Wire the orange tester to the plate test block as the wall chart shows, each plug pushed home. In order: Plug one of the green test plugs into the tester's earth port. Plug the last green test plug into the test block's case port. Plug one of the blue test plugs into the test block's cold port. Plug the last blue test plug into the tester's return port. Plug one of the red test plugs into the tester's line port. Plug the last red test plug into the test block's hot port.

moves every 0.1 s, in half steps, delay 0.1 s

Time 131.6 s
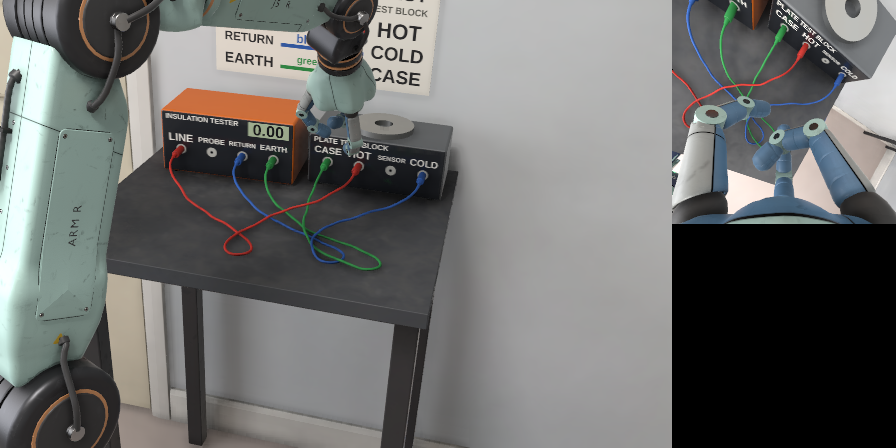C528 R509602512508587549599500483030t500474640i482490595m480512646e447540415

done
